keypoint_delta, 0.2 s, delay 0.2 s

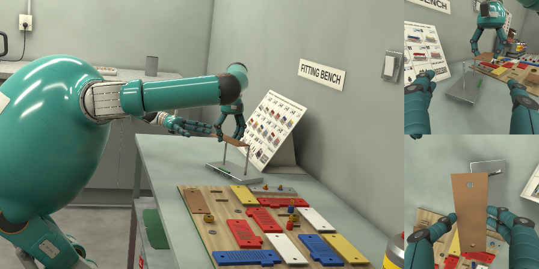R 141 429 1743, -1 100 -1, 82 1 57, 51, tips 0 -35 145, 12 34 146, -12 33 147. L 33 454 1879, 84 8 -54, -54 0 -84, 126, tips 0 75 145, 12 -74 147, -12 -74 147. Base. Camera 583, 3 24 97, 99 -11 0

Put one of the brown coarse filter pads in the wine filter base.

R501502521514500507487499494t500512498i500491498m500491498 L500500500 B500500500
